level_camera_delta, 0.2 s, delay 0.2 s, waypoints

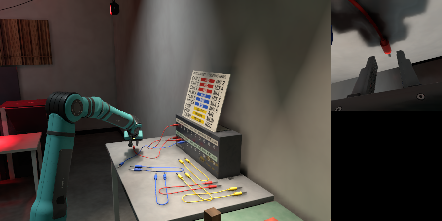R -216 560 1655, -9 75 66, -99 0 -13, 32. Camera 604, 0 20 98, 100 1 0

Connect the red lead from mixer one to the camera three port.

R498527513500500500499
